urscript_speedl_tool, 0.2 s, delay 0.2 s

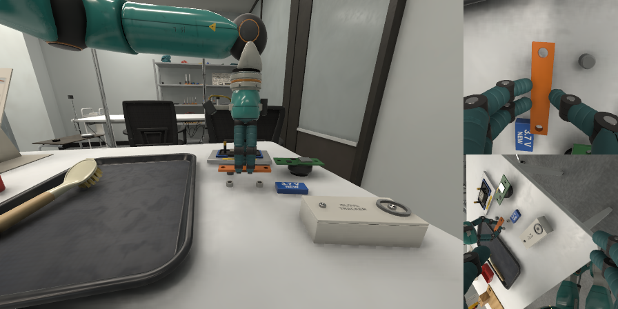R 369 -36 127, -47 77 44, 56 64 -52, 109, tips 0 -64 145, 12 63 146, -12 62 147. L 27 125 341, 0 100 -5, 5 5 100, 17, tips 0 17 146, 12 -17 147, -12 -17 147. Base. Head 22 17. Camera 924, 0 29 96, 100 0 0

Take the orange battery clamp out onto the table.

speedl(in_tool([0.000, 0.000, 0.000, 0.00, 0.00, 0.00]), a=5) # right
rq_move(33) # right
set_thumb([0.000, 0.000, 0.000]) # right
set_index([0.000, 0.000, 0.000]) # right
set_middle([0.000, 0.000, 0.000]) # right
speedl(in_tool([-0.003, -0.005, 0.017, 0.00, 0.00, 0.00]), a=5) # left
rq_move(250) # left
set_thumb([0.000, 0.000, 0.000]) # left
set_index([0.000, 0.000, 0.000]) # left
set_middle([0.000, 0.000, 0.000]) # left
set_base([0.000, 0.000, 0.00])
set_head([0.00, 0.00])
